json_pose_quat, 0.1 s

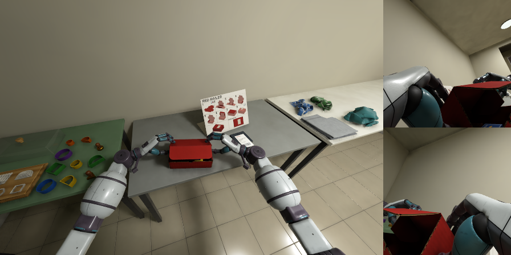R 660 -114 915, 24 81 -53, 46 39 80, 47, tips 21 24 153, 29 92 154, 6 92 154. L 651 129 917, 29 -79 -53, -49 35 -80, 47, tips 22 -24 153, 30 -92 155, 6 -92 155. Base. Head 0 42. Camera 155 0 1517, 74 0 -67, 0 -100 0
{"right": {"position": [0.660, -0.114, 0.915], "rotation": [0.014, -0.270, -0.833, -0.483], "gripper": 0.047, "thumb": [0.021, 0.024, 0.153], "index": [0.029, 0.092, 0.154], "middle": [0.006, 0.092, 0.154]}, "left": {"position": [0.651, 0.129, 0.917], "rotation": [0.002, -0.301, 0.822, -0.483], "gripper": 0.047, "thumb": [0.022, -0.024, 0.153], "index": [0.030, -0.092, 0.155], "middle": [0.006, -0.092, 0.155]}, "base": [0.000, 0.000, 0.000], "head": [-0.002, 0.735]}

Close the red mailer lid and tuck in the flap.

{"right": {"rotation": [0.015, -0.270, -0.833, -0.483], "gripper": 0.046, "thumb": [0.021, 0.025, 0.154], "index": [0.030, 0.090, 0.155], "middle": [0.006, 0.091, 0.154]}, "left": {"position": [0.651, 0.128, 0.917], "gripper": 0.046, "thumb": [0.022, -0.025, 0.153], "index": [0.030, -0.090, 0.155]}}
